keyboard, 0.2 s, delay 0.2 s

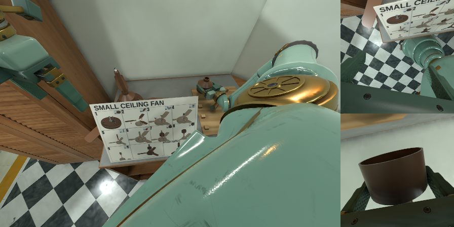R 222 482 574, -40 11 91, -92 0 -40, 90. L -248 187 173, 0 100 0, 96 0 -29, 110. Base. Head -46 54. Camera 1394, 0 81 58, 100 0 0

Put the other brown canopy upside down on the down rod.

R> a25 r33 w1 i6 q8 l7 x10
